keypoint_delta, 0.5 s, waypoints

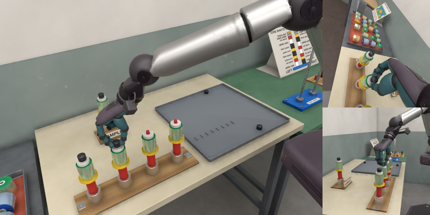R -160 435 520, 4 100 2, -100 4 5, 14, tips 15 31 124, 23 60 125, 7 60 125, -10 43 56, -22 42 51. Base. Camera 628, -4 53 84, 100 7 0

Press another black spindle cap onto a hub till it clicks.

R500504501487501500515500499t500504499i500499499m500498499r500500500l501500500
